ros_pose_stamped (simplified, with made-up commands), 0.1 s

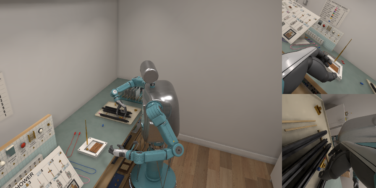R 344 -224 36, 14 53 -84, -97 25 0, 41, tips 15 9 125, 15 86 126, 6 44 74. L 348 303 111, 36 -89 -26, -93 -38 0, 31, tips 15 -23 125, 21 -70 125, 4 -70 125. Base. Camera 234 1442 1125, -4 -89 -46, -100 1 6
right_pose: {position: {x: 0.3438, y: -0.2235, z: 0.0359}, orientation: {x: -0.588, y: 0.757, z: 0.175, w: 0.225}}
right_gripper: {position: 0.0408}
right_thumb: {thumb_x: 0.0151, thumb_y: 0.0088, thumb_z: 0.1246}
right_index: {index_x: 0.0154, index_y: 0.0855, index_z: 0.1256}
right_middle: {middle_x: 0.0062, middle_y: 0.0436, middle_z: 0.0740}
left_pose: {position: {x: 0.3479, y: 0.3028, z: 0.1110}, orientation: {x: 0.659, y: -0.442, z: 0.504, w: 0.340}}
left_gripper: {position: 0.0312}
left_thumb: {thumb_x: 0.0154, thumb_y: -0.0233, thumb_z: 0.1247}
left_index: {index_x: 0.0209, index_y: -0.0695, index_z: 0.1251}
left_middle: {middle_x: 0.0043, middle_y: -0.0696, middle_z: 0.1252}
base: {forward: 0.0000, left: 0.0000, turn_left: 0.000}

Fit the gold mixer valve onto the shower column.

right_pose: {position: {x: 0.3439, y: -0.2240, z: 0.0352}, orientation: {x: -0.588, y: 0.757, z: 0.174, w: 0.225}}
right_gripper: {position: 0.0420}
right_thumb: {thumb_x: 0.0151, thumb_y: 0.0078, thumb_z: 0.1246}
right_index: {index_x: 0.0154, index_y: 0.0861, index_z: 0.1256}
right_middle: {middle_x: 0.0062, middle_y: 0.0437, middle_z: 0.0743}
left_gripper: {position: 0.0311}
left_thumb: {thumb_x: 0.0156, thumb_y: -0.0233, thumb_z: 0.1247}
left_index: {index_x: 0.0209, index_y: -0.0698, index_z: 0.1252}
left_middle: {middle_x: 0.0043, middle_y: -0.0693, middle_z: 0.1248}
base: {forward: 0.0000, left: 0.0002, turn_left: 0.000}
